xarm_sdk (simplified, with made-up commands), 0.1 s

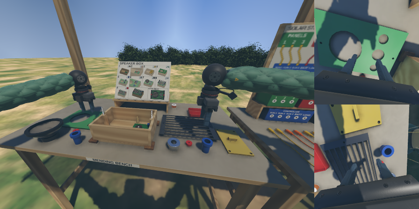R 594 -191 118, 0 -1 -100, -100 8 0, 56. L 724 496 73, 0 0 -100, -8 -100 0, 56. Camera 152 8 397, 90 6 -42, 7 -100 0
right.set_servo_cartesian([594.4, -190.7, 118.5, 179.8, -0.3, -94.8])
right.set_gripper_position(432)
left.set_servo_cartesian([724.4, 496.2, 73.4, -179.8, 0.1, -4.6])
left.set_gripper_position(429)

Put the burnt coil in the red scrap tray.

right.set_servo_cartesian([598.1, -137.1, 130.2, 179.9, 0.0, -94.7])
left.set_servo_cartesian([724.4, 496.2, 73.5, -179.8, 0.0, -4.5])
